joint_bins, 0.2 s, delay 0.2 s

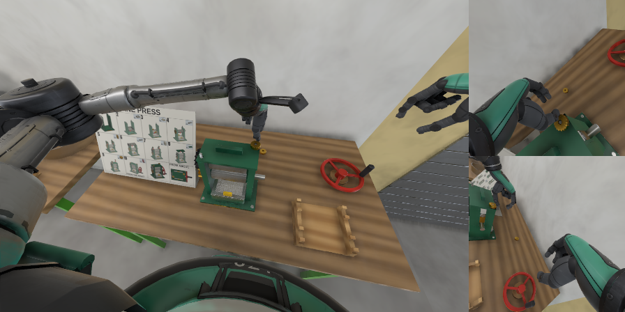R joints 58 89 -45 103 121 -60 -33, 457 -345 346, 11 20 -97, 71 67 21, 21, tips 15 22 125, 15 73 126, 6 44 74, -10 40 66, -22 39 59. L joints 84 35 -82 116 50 -83 70, 461 13 251, 1 -1 -100, -98 18 -1, 29, tips 27 -29 122, 24 -74 125, 7 -73 126, -10 -40 66, -22 -40 60. Torso joints 343. Base. Head 10 48. Camera 94 13 575, 63 12 -77, 17 -98 -1

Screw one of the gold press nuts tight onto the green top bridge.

128 130 128 130 129 129 128 57 128 128 128 128 128 128 128 128 128 128 128 128 128 128 128 128 125 128 137 126 121 137 158 122 128 128 128 128 128 128 128 128 128 128 128 128 128 128 128 128 128 128 128 128
